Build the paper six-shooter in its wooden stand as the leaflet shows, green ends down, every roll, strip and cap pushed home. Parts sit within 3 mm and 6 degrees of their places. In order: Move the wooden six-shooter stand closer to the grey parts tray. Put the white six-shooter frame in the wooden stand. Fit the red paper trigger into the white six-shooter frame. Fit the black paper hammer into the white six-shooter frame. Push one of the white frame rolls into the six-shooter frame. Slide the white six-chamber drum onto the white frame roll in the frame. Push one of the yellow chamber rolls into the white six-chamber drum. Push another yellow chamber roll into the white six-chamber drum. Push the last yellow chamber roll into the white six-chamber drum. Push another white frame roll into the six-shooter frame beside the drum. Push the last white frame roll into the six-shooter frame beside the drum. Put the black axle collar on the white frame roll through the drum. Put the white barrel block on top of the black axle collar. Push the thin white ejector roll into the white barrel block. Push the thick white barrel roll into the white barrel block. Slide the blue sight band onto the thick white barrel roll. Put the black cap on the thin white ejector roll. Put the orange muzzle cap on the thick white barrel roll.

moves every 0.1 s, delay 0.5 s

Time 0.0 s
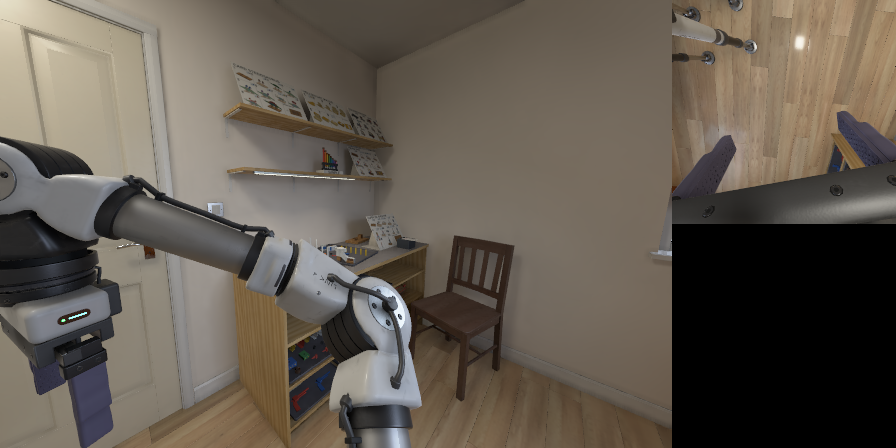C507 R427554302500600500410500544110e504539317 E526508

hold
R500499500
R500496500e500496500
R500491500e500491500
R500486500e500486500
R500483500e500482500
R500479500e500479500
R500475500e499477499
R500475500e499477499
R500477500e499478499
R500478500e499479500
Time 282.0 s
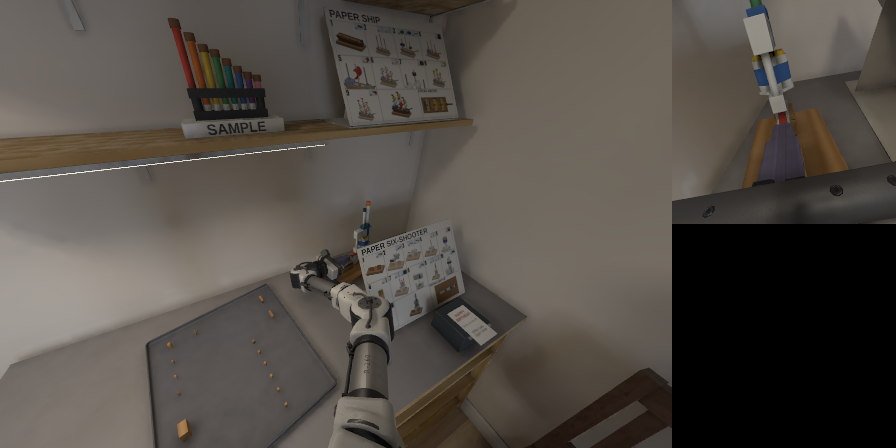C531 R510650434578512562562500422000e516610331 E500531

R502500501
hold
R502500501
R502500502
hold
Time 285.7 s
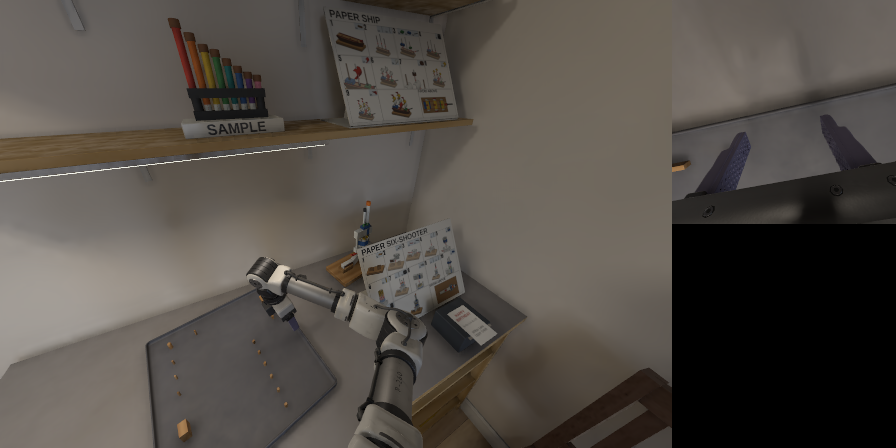C531 R458659366515598512562500422076e531614324 E500531

R500508501e501496501
R501514502e503491502
R502517502e502495501
R502516502
R503511503
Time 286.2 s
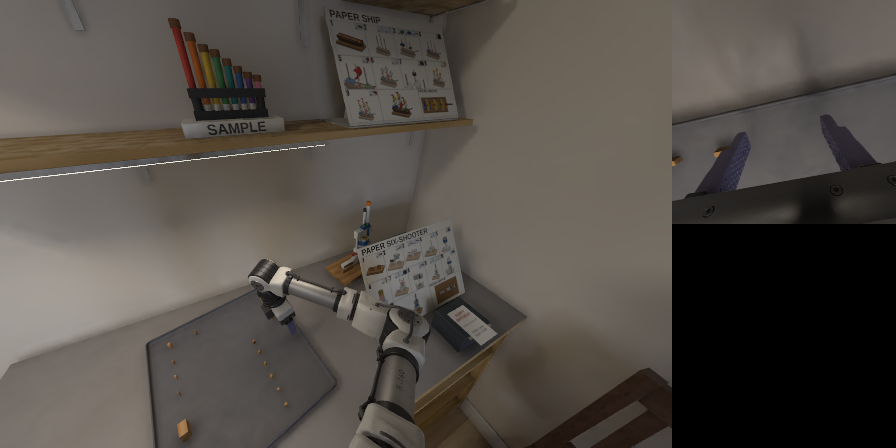C531 R456661365512599510562500422076e532612324 E500531

R505505504
R507502506
R509500507
R512500510
R517500514
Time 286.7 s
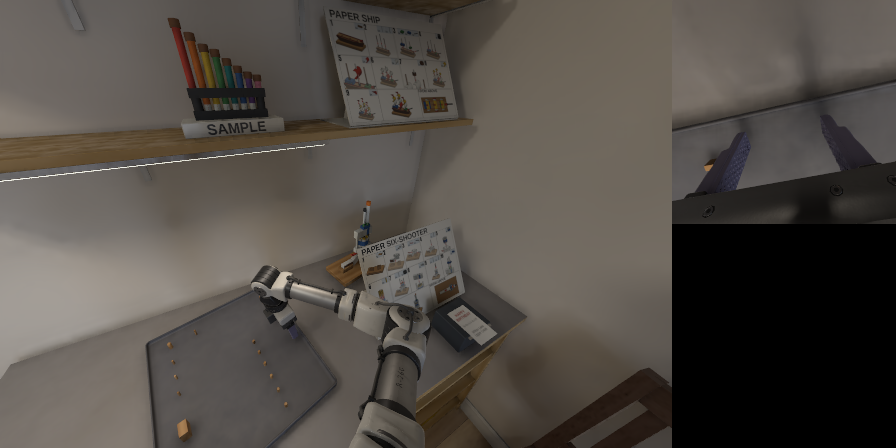C531 R457668366512599509562500422076e533611324 E500531

R521500517
R523500517
R523499517
R522499517
R521499516
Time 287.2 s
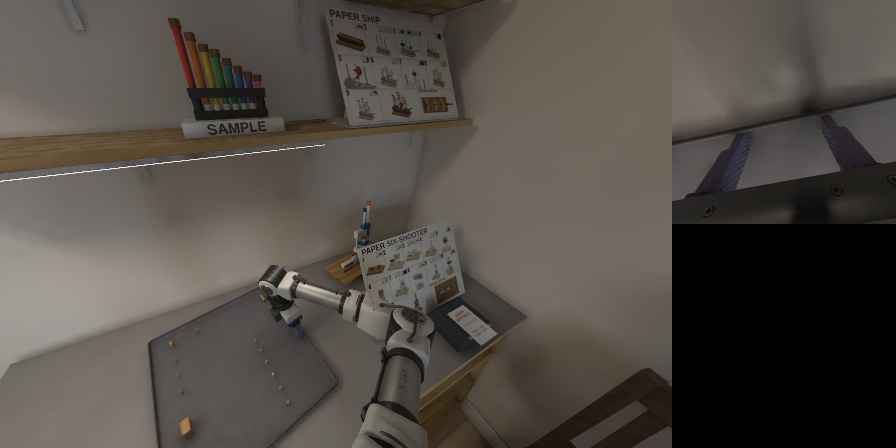C531 R461669369512599509562500422076e535611323 E500531

R519500515
R515500513e504493500
R510500509e503495500
R506500505
hold
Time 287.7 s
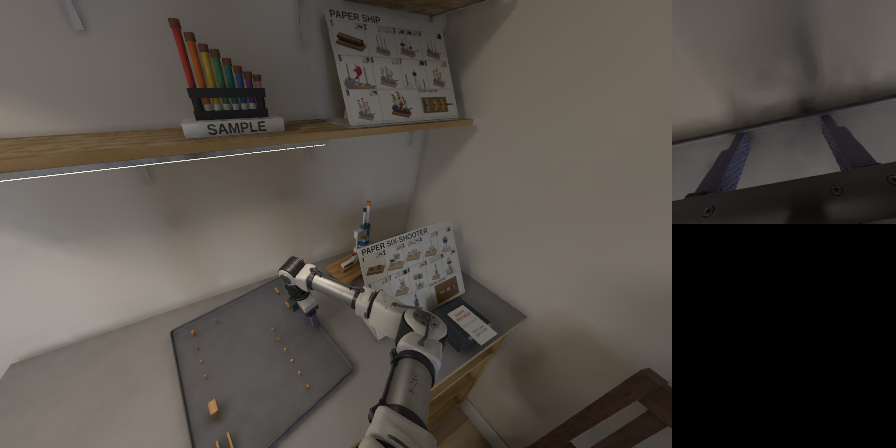C531 R473669378512599509562500422076e540609321 E500531

hold
hold
R498492499
R496484497
R495478492
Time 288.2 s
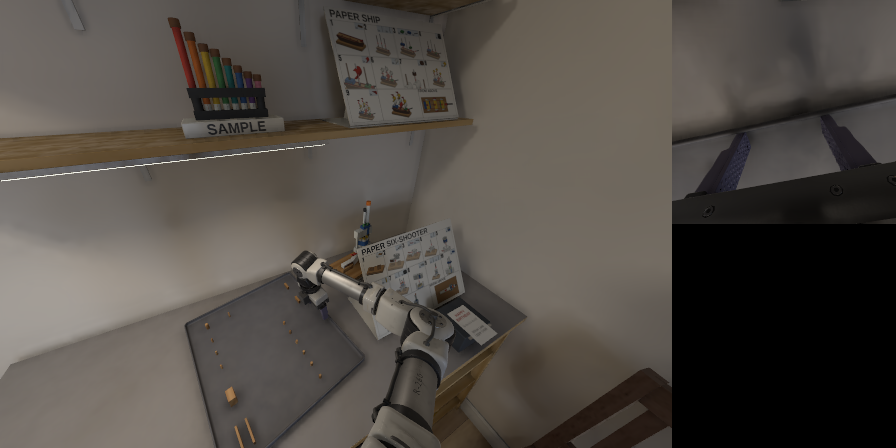C531 R480669384512599509562500422076e542607320 E500531

R495474487
R496469482
R497465477e509485498
R498464476e510480498
R497466478e509470500
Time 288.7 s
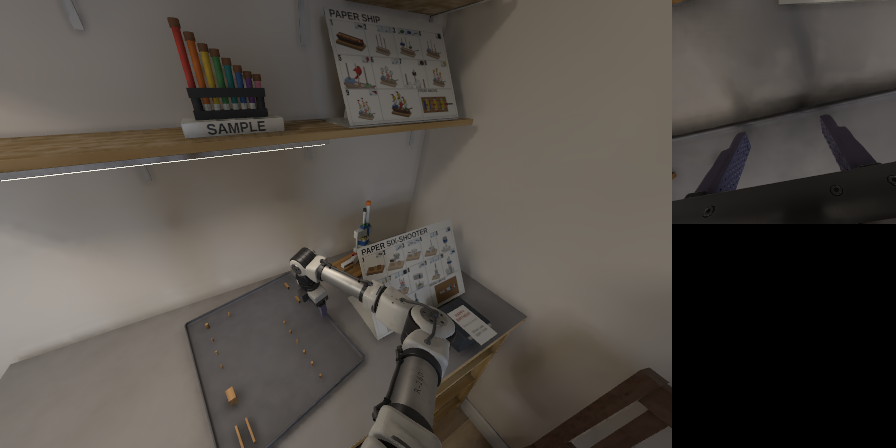C531 R479664383512599510562500422076e542606320 E500531

R497473482e507473500
R498481487e505476500
R499491494
hold
R500500500
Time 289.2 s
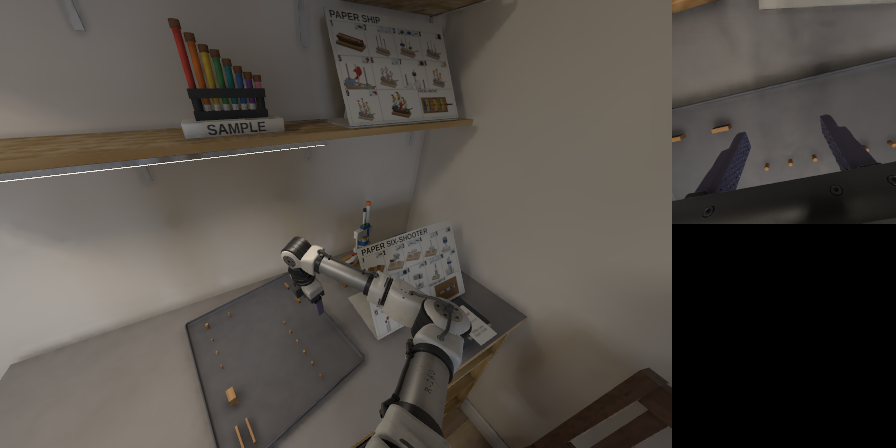C531 R477647372512599510562501422076e546599319 E500531

hold
hold
hold
hold
hold
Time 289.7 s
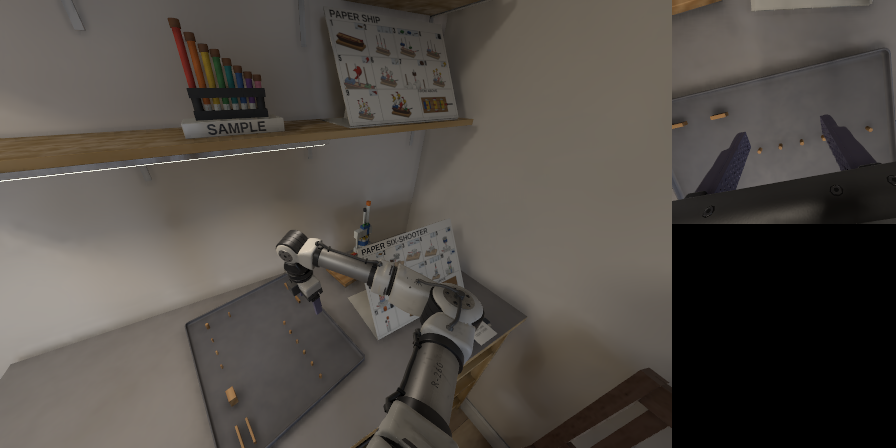C531 R477640368512599510562500422076e549589319 E500531

hold
hold
hold
hold
hold
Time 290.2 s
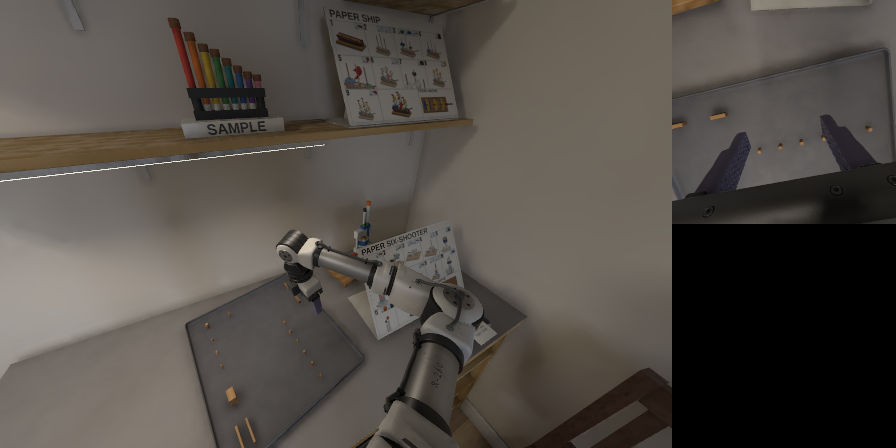C531 R477640368512599509562500422076e549589319 E500531

done
